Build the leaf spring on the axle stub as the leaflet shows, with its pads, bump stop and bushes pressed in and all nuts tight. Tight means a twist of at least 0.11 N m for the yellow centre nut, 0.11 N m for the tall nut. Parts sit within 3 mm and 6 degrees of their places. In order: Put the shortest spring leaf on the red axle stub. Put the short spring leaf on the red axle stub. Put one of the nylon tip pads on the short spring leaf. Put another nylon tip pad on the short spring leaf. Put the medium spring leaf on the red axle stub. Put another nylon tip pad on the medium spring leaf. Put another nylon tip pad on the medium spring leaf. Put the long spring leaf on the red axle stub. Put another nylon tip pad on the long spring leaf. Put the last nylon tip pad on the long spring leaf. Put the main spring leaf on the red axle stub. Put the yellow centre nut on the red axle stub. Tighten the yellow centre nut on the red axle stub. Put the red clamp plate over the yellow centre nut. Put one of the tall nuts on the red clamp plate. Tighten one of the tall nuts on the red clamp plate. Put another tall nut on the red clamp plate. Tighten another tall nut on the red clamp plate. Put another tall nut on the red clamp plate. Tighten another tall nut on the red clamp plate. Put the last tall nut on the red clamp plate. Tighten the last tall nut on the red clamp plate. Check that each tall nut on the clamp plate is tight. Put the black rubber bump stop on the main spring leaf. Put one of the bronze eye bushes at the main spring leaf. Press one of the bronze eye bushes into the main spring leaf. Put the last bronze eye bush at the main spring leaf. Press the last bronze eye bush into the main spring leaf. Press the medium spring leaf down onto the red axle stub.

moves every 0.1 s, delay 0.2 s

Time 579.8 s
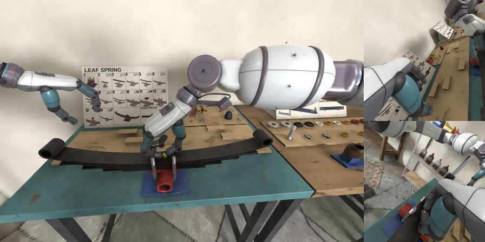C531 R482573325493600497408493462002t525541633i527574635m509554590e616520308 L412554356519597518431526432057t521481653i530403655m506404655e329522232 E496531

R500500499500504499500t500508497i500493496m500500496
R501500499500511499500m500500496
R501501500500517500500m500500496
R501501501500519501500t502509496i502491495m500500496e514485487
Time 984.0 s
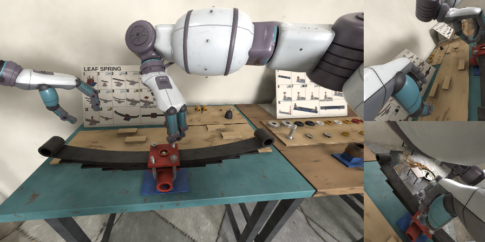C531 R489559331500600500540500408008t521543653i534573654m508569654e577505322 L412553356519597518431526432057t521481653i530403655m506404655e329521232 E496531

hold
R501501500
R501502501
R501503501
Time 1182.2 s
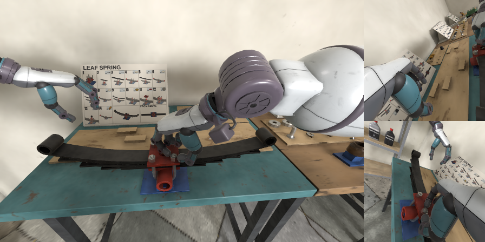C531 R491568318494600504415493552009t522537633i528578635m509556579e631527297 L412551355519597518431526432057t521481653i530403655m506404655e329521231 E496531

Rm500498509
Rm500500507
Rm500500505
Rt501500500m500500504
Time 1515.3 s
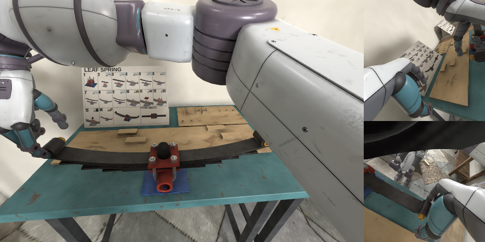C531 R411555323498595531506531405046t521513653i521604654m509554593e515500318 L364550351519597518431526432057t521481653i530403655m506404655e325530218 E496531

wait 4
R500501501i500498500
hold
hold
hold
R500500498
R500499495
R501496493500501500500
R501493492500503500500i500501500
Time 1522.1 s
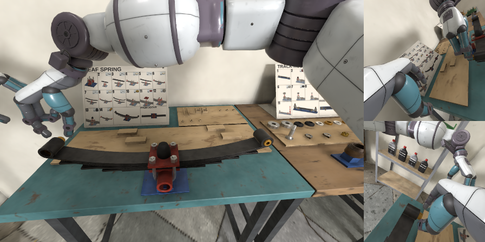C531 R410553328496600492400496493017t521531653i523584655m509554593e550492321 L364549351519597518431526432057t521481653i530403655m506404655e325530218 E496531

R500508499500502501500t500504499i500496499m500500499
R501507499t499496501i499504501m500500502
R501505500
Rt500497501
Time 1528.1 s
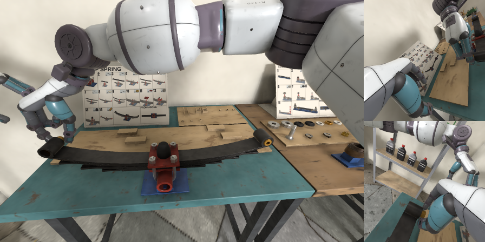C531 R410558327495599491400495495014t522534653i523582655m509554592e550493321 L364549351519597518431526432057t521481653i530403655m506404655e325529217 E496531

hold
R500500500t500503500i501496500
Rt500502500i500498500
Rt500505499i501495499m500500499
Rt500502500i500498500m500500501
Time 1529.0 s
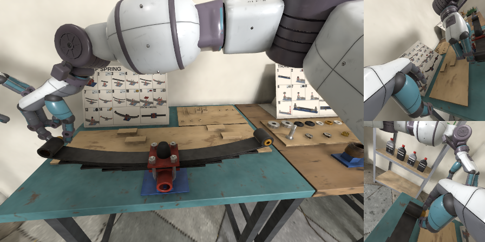C531 R410557327495599491400495495009t522537653i524578655m509554593e550493321 L364549351519597518431526432057t521481653i530403655m506404655e325530217 E496531

Rt500510498m500500496
Rm499500496
Rt500508498i500495498m499500496
Rt500509498i500494498m499500496
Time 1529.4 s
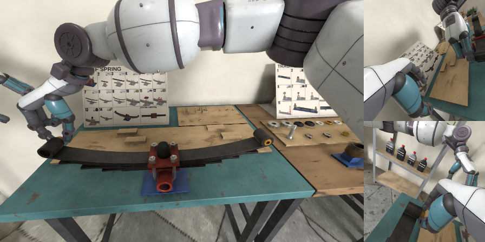C531 R410557327495599491400495495008t521536653i524576655m509555589e550493321 L364549351519597518431526432057t521481653i530403655m506404655e325530218 E496531

hold
Rm499500496
R500502501t501509498
Rm499500496
R501502502t501508499i500495499
hold
R500502502
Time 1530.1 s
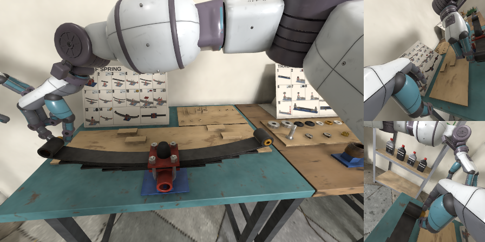C531 R410557327495599491400495495010t521536653i525576655m509558585e550493321 L364549351519597518431526432057t521481653i530403655m506404655e325530218 E496531

Rt500504499i500497499m500498498
Rt500503499i500498499m500498499
Rt499502499i500499499m500498501
Rm500498504
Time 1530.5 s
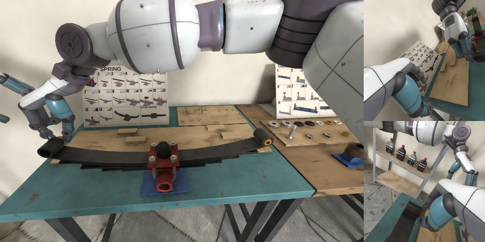C531 R410557328495599491400495495007t522538653i524575655m508557582e550493321 L364549351519597518431526432057t521481653i530403655m506404655e325530218 E496531

Rt499502500m500499505
Rt500505499i501496499m500499503
R499499500t500508499i501493499m500500498
Ri501494499m500500496
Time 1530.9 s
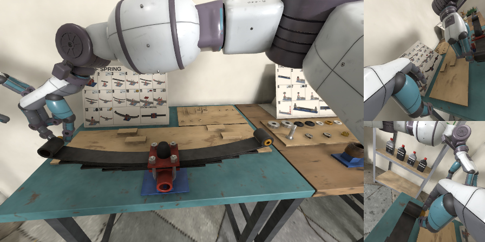C531 R410557328495599491400495495006t522538653i524575654m508554585e550493321 L364549351519597518431526432057t521481653i530403655m506404655e325530217 E496531

Rt500507498
R500500501t500505498i500497499m500501497
R500500502t500504499i500498500m500501499
R500500503t500503500i500499500m500500501
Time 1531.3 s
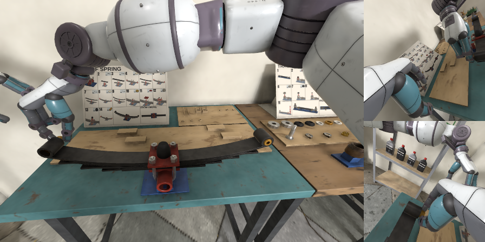C531 R410557328495599491400495495005t522538654i524574654m508554583e550493321 L364549351519597518431526432057t521481653i530403655m506404655e325530217 E496531

R500501503t500502500i500499500m500499504
R500501502m500499505
R500501503t500501499i500500499m500500504
Rm500500504
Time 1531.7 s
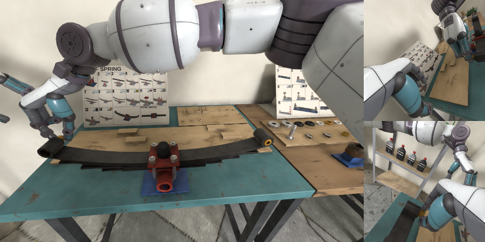C531 R410557329495599491400495495006t521538654i524575655m509554583e550493321 L364549351519597518431526432057t521481653i530403655m506404655e325530217 E496531

hold
Rt500502500i500498500m500500502
Rt500505499i501495499m500501500
Rt500509498i501491498m500500497
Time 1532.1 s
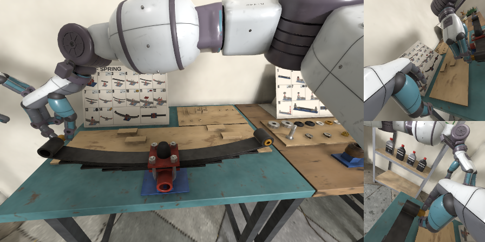C531 R410557329495599491400495495006t521538653i524576654m509554589e550494321 L364549351519597518431526432057t521481653i530403655m506404655e325530217 E496531

R500501502t500507498i501493498m500500496
R500501503t500505499i500496499m500500496
R500501504t500503499i500497499m500500496
R500501505t500502500i500498500m500500498
R500501505t500501500i500499500m500500501
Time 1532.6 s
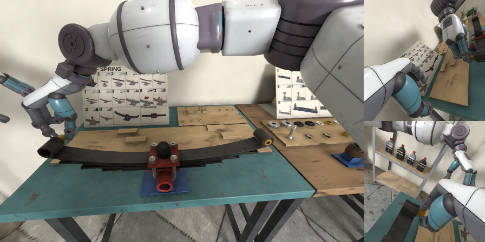C531 R410557330495599491400495495005t521539653i524575654m509554585e550494322 L364549351519596518431526432057t521481653i530403655m506404655e325530217 E496531

R499500504m500500503
R499500504t499501500m500500503
R499500503i500499500m500500503
Rm500500503
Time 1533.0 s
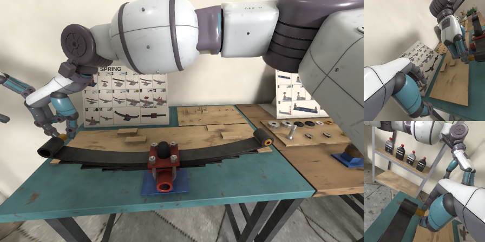C531 R410557331495599491400495495006t522539653i524576655m509554585e550495322 L364549351519597518431526432057t521481653i530403655m506404655e325530217 E496531

R500499500t501501500m500500503
R500499500i500501500
Ri500499500m500500502
Rt500501500
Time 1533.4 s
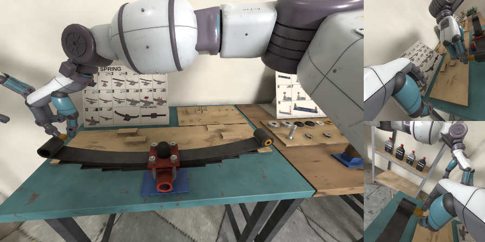C531 R410557332495599491400495495005t521539653i524575655m509554589e549496322 L364549351519597518431526432057t521481653i530403655m506404655e325529217 E496531

Ri500499500
Rt500498500i500503500m500500502
Rt500495500i499507500m500500502
Rt500494500i499507500m500500502
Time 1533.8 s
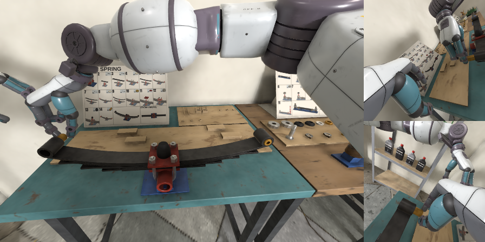C531 R410557332495599491400495495004t521540653i524575655m509554590e549496322 L364549351519597518431526432057t521481653i530403655m506404655e325530217 E496531

hold
hold
hold
hold
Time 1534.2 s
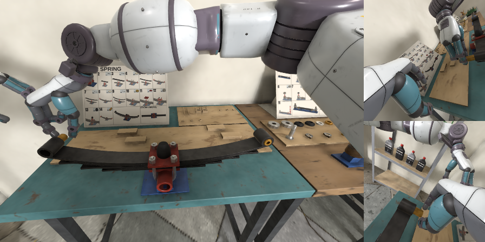C531 R410557332495599491400495495013t521534653i523582655m509554593e549496322 L364549351519597518431526432057t521481653i530403655m506404655e325530217 E496531

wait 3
R500500498
R501500496
R501501495
R501501494
R501501493e501494498
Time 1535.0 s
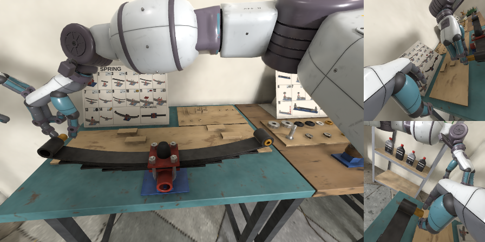C531 R410557331495599491400495495014t521534653i523582655m509554593e550495322 L364549351519597518431526432057t521481653i530403655m506404655e325529217 E496531

R501500493
R500500494
R500501496
hold
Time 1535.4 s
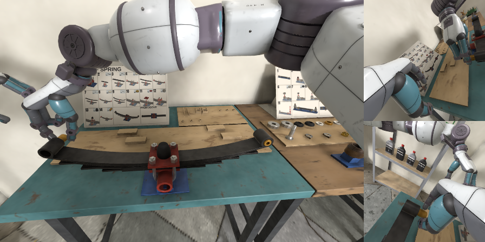C531 R410558329495599491400495495014t521534653i523582655m509554593e550494321 L364549351519596518431526432057t521481653i530403655m506404655e325530217 E496531

hold
hold
R500500498
hold
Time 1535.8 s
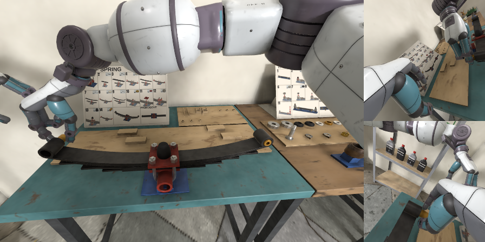C531 R410558328495599491400495495014t521534653i523582655m509554593e550494321 L364550351519597518431526432057t521481653i530403655m506404655e325530217 E496531

hold
R500499500
hold
hold
Rt500504500i500498500
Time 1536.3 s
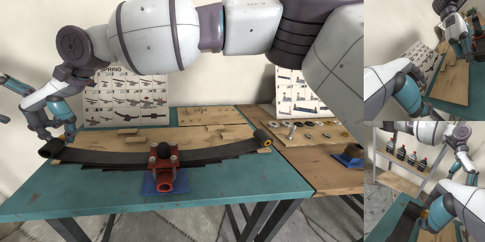C531 R410558327495599491400495495014t521534653i523582655m509554593e550494321 L364550351519597518431526432057t521481653i530403655m506404655e325530217 E496531

Rt500507500i500494500
hold
Rt500506500i501494500
Rt500500499i501494500
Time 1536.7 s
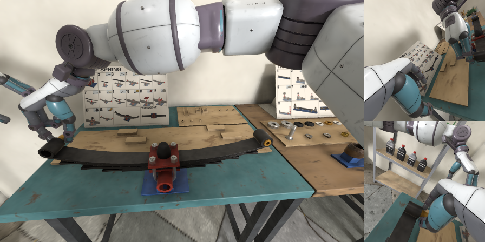C531 R410558327495599491400495495008t521537654i523579655m509554593e550494321 L364550351519597518431526432057t521481653i530403655m506404655e325530217 E496531

Rt500503499i500497499
Rt501508498i501494498m500500498
Rt501513497i501490497m500499496
Rt502514496i502489496
